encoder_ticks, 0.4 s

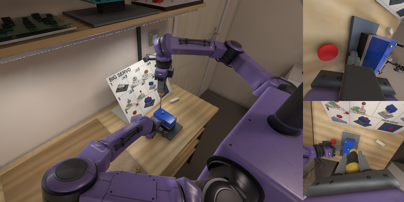R joints 105 20 95 88 -33 -124 -96, 485 -20 1097, 1 0 -100, 48 -88 0, 30. L joints 107 48 51 121 -66 -29 68, 418 46 889, 7 -63 -77, 8 -77 64, 0. Torso joints 750. Base. Camera 108 388 1523, 54 -49 -68, -67 -75 1
3240,2276,3124,3046,1668,637,953,30,3260,2592,2633,3427,1292,1724,2826,0,750,0,0,2048

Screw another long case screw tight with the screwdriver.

3242,2271,3133,3031,1687,615,908,20,3258,2587,2631,3423,1289,1725,2828,0,750,0,0,2048
